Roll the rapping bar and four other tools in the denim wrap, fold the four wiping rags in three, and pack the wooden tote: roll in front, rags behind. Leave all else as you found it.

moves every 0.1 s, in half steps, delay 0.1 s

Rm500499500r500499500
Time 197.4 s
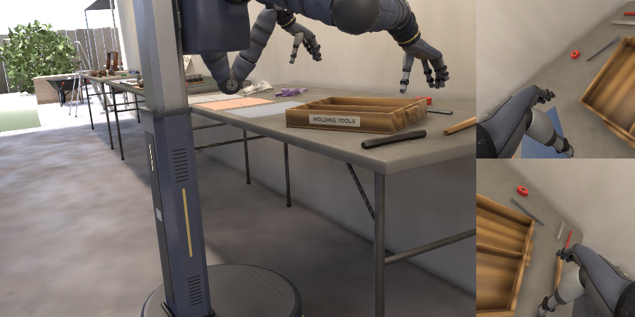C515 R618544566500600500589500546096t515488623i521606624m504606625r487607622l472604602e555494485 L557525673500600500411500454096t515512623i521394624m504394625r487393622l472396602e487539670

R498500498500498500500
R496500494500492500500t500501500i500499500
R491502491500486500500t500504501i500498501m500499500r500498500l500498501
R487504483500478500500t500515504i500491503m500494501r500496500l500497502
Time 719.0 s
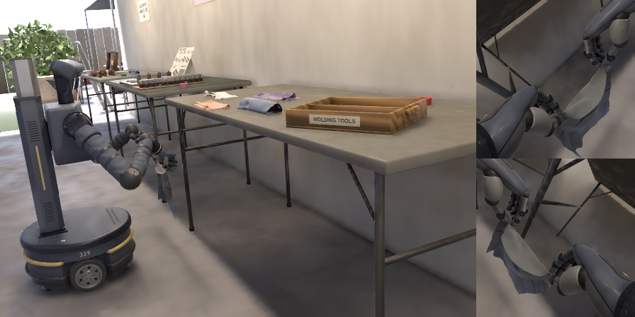C515 R396655818503599515568487572000t516542622i521556625m504556624r488552622l472555609e373635716 L377654859512599492401512495000t516458622i521443625m504443625r487448622l472446610e284648895

R500456500e500458500 L500456500e500458500
R498454500e500458500 L500456500e500458500
R498458500e500458498 L500460500e498458500
R500458500e500458498 L500458500e500458500
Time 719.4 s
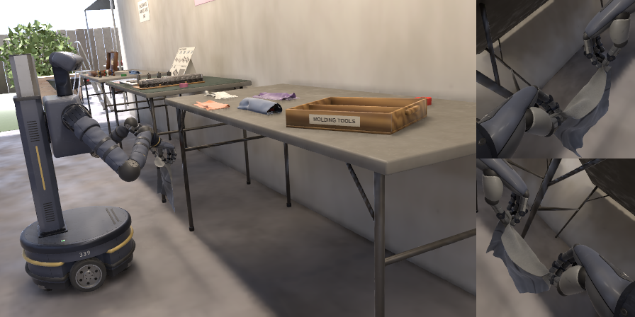C515 R395645818503599515568487572000t516542622i521556625m504556624r488552622l472555609e373626717 L377645859513599492401512495000t516458622i521443625m504443625r487448622l472446610e284639895

R502458500e500458500 L500458500e500458500
R500460500e500458500 L500458500e500458500
R500460500e500458498 L500460500e498458500
R500456500e500458500 L500456500e500458500
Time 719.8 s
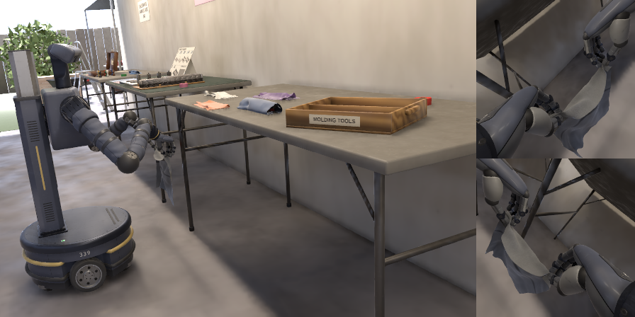C515 R395636819503599515568487572000t516542622i521556625m504556624r488552622l472555609e373617717 L377636859513599492401512495000t516458622i521443625m504443625r487448622l472446610e284630895

R500456500e500458500 L500456500e500458500
R498458500e500458500 L500458500e500458500
R500458500e500458498 L500458500e500458500
R500460500e498458498 L498460500e498458500
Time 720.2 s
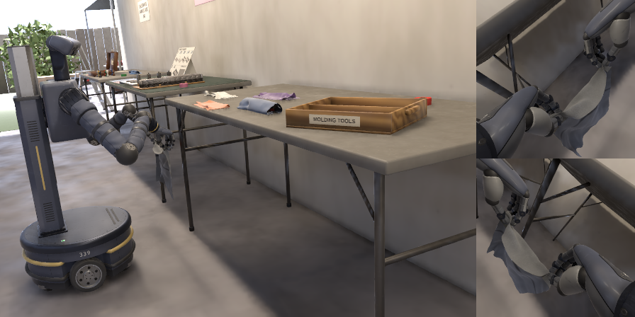C515 R395627819503599515568487572000t516542622i521556625m504556624r488552622l472555609e373608717 L377627859513599492401512495000t516458622i521443625m504443625r487448622l472446610e284621895

R500464500e496460498 L500464500e496458500
R500470500e496462496 L500470500e494462498
R500476500e498472498 L500478500e496472498
R500484500e498482498 L500484500e498482500
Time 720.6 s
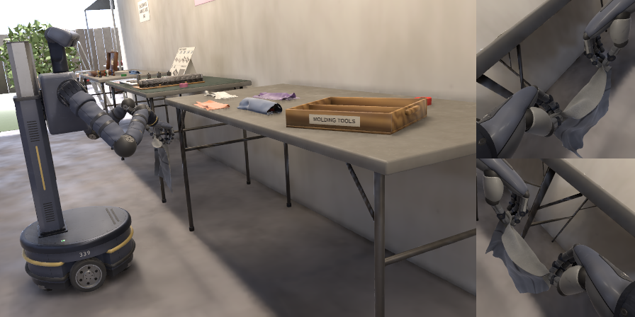C515 R395620819503599516568487572000t516542622i521556625m504556624r488552622l472555609e372600716 L377619859513599492401512495000t516458622i521443625m504443625r487448622l472446610e283612895

Re500492500 L500490500
hold
R500498500
hold
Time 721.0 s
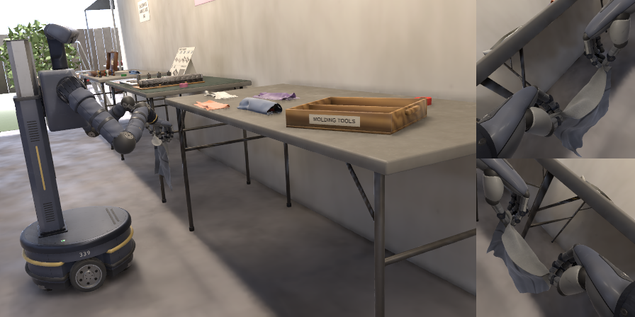C515 R395618819503599515568487572000t516542622i521556625m504556624r488552622l472555609e372597716 L377617859513599492401512495000t516458622i521443625m504443625r487448622l472446610e283609895

hold
hold
hold
hold
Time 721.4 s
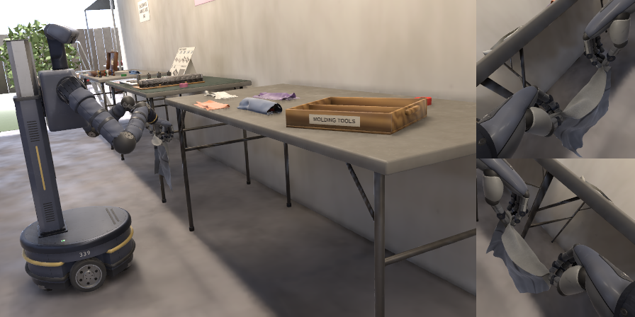C515 R395618819503599515568487572000t516542622i521556625m504556624r488552622l472555609e372597716 L377617859513599492401512495000t516458622i521443625m504443625r487448622l472446610e283609895

hold
R500498500 L500498500
R500492500e500494498 L500494500e500494500
R500486500e500486498 L500486500e500486500
R500478500e498478498 L498478500e498478500
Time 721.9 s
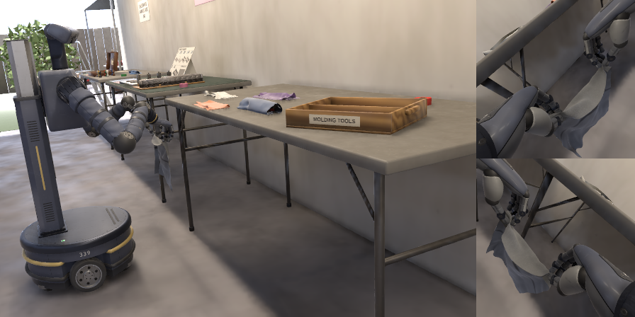C515 R395617819503599515568487572000t516542622i521556625m504556624r488552622l472555609e372597716 L377617859513599492401512495000t517458622i521443625m504443625r487448622l472446610e283609895

R500474500e498474498 L498474500e498474500
R500466500e500468498 L500468500e500468500
R500460500e500462500 L500460500e502462500
R500454500e500456500 L500454500e502458500
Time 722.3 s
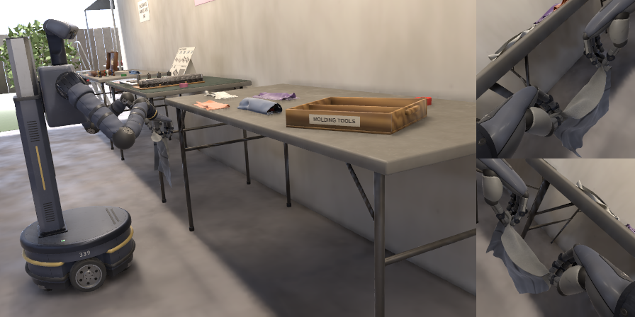C515 R396611819503599515568487572000t516542622i521556625m504556624r488552622l472555609e372591716 L377611859513599492401512495000t516458622i521443625m504443625r487448622l472446610e283603895

R498450500e502454500 L500448500e504454502
R498448500e504454500 L500446500e506454502
R500450500e502456500 L500450500e504456502
R500456500e500458500 L500458498e500458500
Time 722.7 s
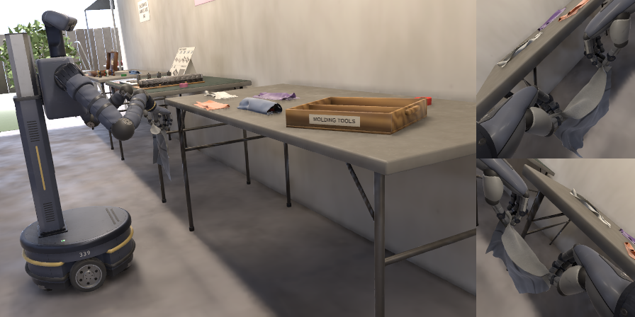C515 R395601819503599515568487572000t516542622i521556625m504556624r488552622l472555609e373582716 L377601859513599492401512495000t516458622i521443625m504443625r487448622l472446610e284594895

R500460500e498458498 L500460500e498458500
R500456500e500456498 L500456500e500456500
R500454500e500456500 L500454500e500456500
R500454500e500456500 L500454500e500456500
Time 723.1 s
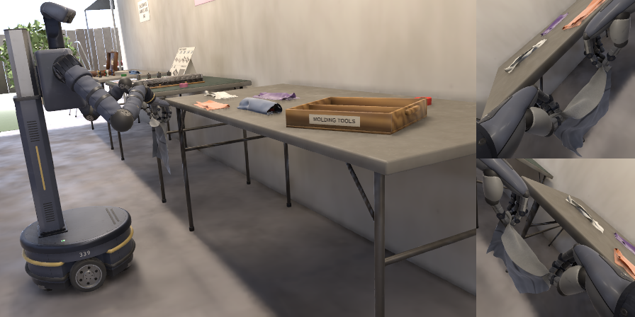C515 R395592819503599515568487572000t516542622i521556625m504556624r488552622l472555609e373573717 L377591859513599492401512495000t516458622i521443625m504443625r487448622l472446610e284585895

R500456500e500456500 L500456500e500456500
R500458500e500456498 L500458500e500456500
R500456500e500456498 L500456500e500458500
R500458500e500458498 L498458500e498458500
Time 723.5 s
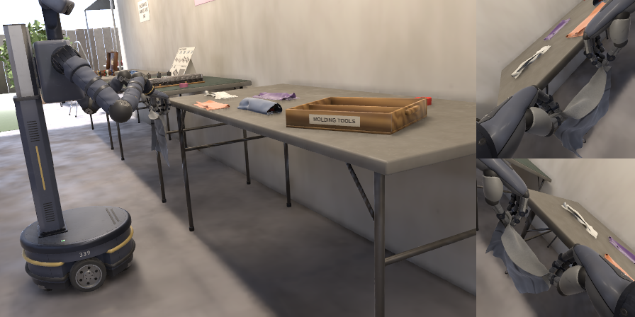C515 R396582819503599515568487572000t516542622i521556625m504556624r488552622l472555609e373563717 L377582859513599492401512495000t517458622i521443625m504443625r487448622l472446610e284575895

R500456500e500458500 L500456500e500458500
R498458500e500458500 L500458500e500458500
R498458500e500458500 L500458500e500458500
R500458500e500458498 L500460500e500458500
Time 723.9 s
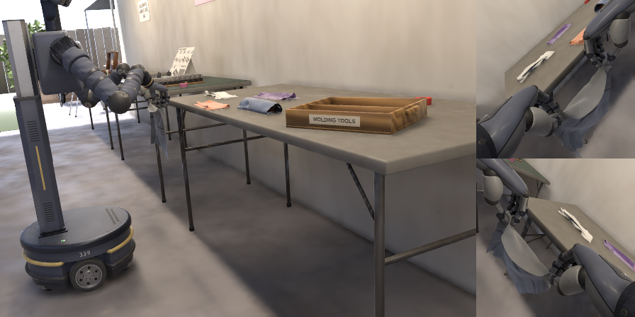C515 R395573819503599515568487572000t516542622i521556625m504556624r488552622l472555609e373554717 L377573859513599492401512495000t517458622i521443625m504443625r487448622l472446610e284566895

R500458500e498458498 L500458500e500458500
R500456500e500458500 L500456500e500456500
R500458500e500458500 L500456498e500456500
R500456500e500456500 L500454500e500456500
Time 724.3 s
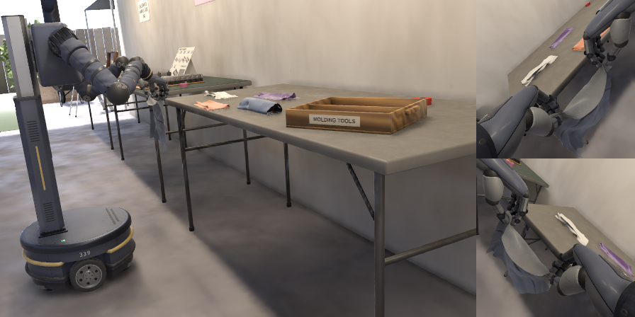C515 R395564819503599515568487572000t516542622i521556625m504556624r488552622l472555609e373545717 L377564859513599492401512495000t517458622i521443625m504443625r487448622l472446610e284557895

R500456500e500456498 L500456500e498456500
R500454500e500456500 L498456500e500456500
R500458500e500458498 L498460500e498458500
R500458500e500458500 L500458500e500458500
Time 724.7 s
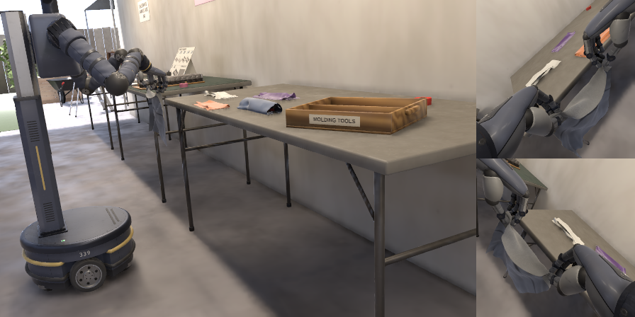C515 R396554819503599515568487572000t516542622i521556625m504556624r488552622l472555609e373535717 L377554859513599492401512495000t517458622i521443625m504443625r487448622l472446610e284548895

R500456500e500458500 L500456500e502458500
R500458500e500458500 L500458500e500458500
R498458500e500458498 L500458500e500458500
R500460500e500458498 L500458500e500458500
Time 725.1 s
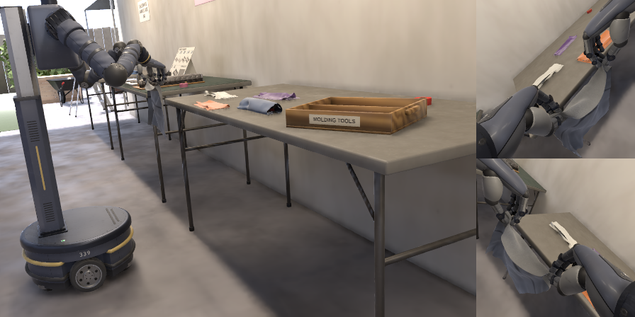C515 R396545819503599515568487572000t516542622i521556625m504556624r488552622l472555609e373527717 L377545859513599492401512495000t517458622i521443625m504443625r487448622l472446610e284539895

R500456500e500458500 L500456500e502458500
R500458500e500458500 L500458500e500458500
R500458500e500458498 L500458500e500458500
R500460500e498458498 L500458500e500458500
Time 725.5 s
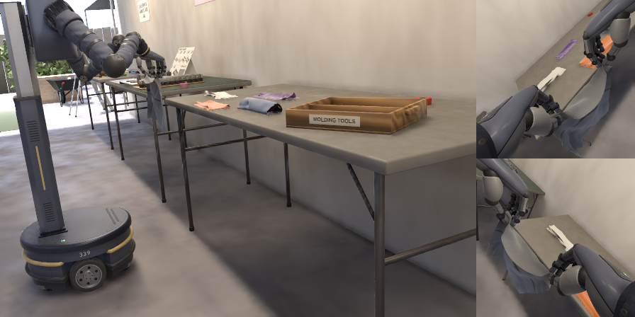C515 R395536819503599515568487572000t516542622i521556625m504556624r488552622l472555609e373517717 L377536859513599492401512495000t517458622i521443625m504443625r487448622l472446610e284530895

R500458500e498458498 L500458500e500458500
R498456500e500458500 L500458500e500458500
R500456500e500458500 L498458500e500458500
R500460500e498458498 L498460500e498458500
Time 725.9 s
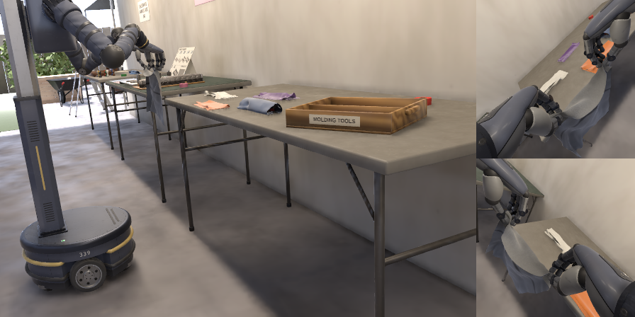C515 R395527819503599515568487572000t516542622i521556625m504556624r488552622l472555609e373508717 L377527859513599492401512495000t517458622i521443625m504443625r487448622l472446610e284521895

R500464500e496460498 L500464500e496458498
R498470500e496462496 L500470498e494462498
R500476500e498472498 L500476498e496472498
R500484500e500482498 L500484500e498482500
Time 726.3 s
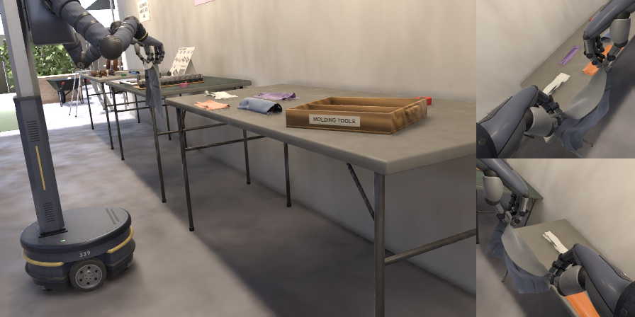C515 R395520819503599516568487572000t516542622i521556625m504556624r488552622l472555609e372500716 L377520859513599492401512495000t517458622i521443625m504443625r487448622l472446610e283512895

R500490500 L500490502e500492502
hold
hold
hold
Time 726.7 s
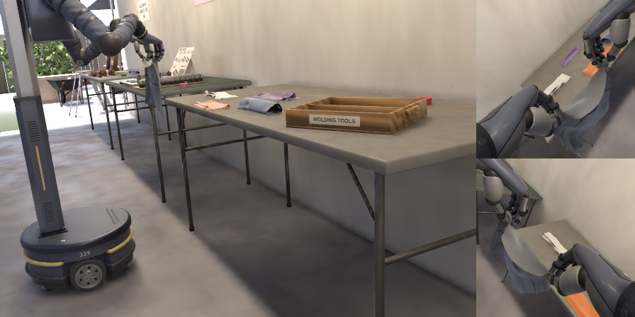C515 R395518819503599515568487572000t516542622i521556625m504556624r488552622l472555609e372497716 L377518859513599492401512495000t517458622i521443625m504443625r487448622l472446610e283510895

hold
R500492500e500492498 L500492498e500492500
R500480500e500480498 L500480500e500480500
R500464500e500466500 L500464500e500466500
